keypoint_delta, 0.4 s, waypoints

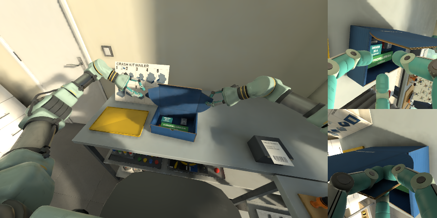R 245 380 478, -65 63 42, 23 69 -69, 0, tips 0 -5 146, 6 4 146, -9 6 146. L -138 368 551, 79 61 1, 52 -69 51, 29, tips 0 23 146, 20 -11 146, -19 -11 146. Base. Head 9 42. Camera 1411, 0 67 74, 100 0 0

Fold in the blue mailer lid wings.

R499500500498491507503507492t500516490i479488484m520488486 L503511503501498502496504498t500500500i500500500m500500500 B500500500
